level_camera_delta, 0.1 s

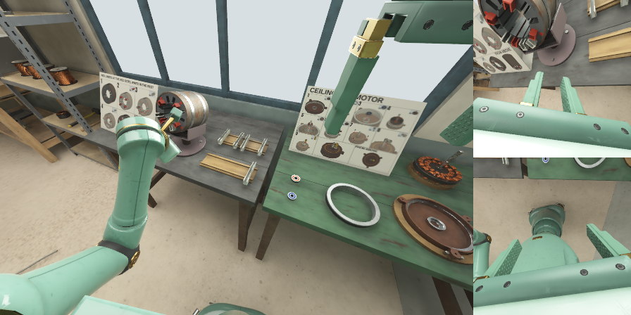R 166 92 141, 0 100 0, 99 0 -16, 110. L -221 328 402, -16 64 75, 63 65 -42, 30. Base. Camera 530, 0 70 71, 100 0 0

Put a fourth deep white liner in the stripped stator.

R500500500500500500500 L550517485498497484500 B500500500
